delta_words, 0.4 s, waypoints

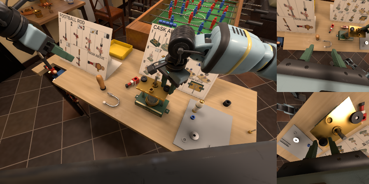R 121 405 315, 0 100 0, -54 0 84, 36. L -250 256 345, 32 87 39, 77 0 -64, 60. Base. Camera 581, 0 81 59, 100 0 0

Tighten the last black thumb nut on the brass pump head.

R right 0 ccw 48 L right 1 B500499500
